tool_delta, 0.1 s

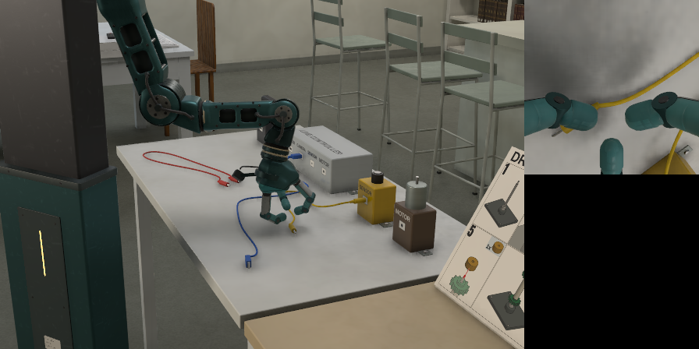R 61 659 1582, 28 93 25, 69 -38 61, 25, tips 0 -21 136, 18 10 137, -18 10 137. Base. Camera 1538, 0 34 94, 100 0 0

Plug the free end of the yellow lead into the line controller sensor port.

R500496510502500500499t500500500i500500500m500500500 B500500500
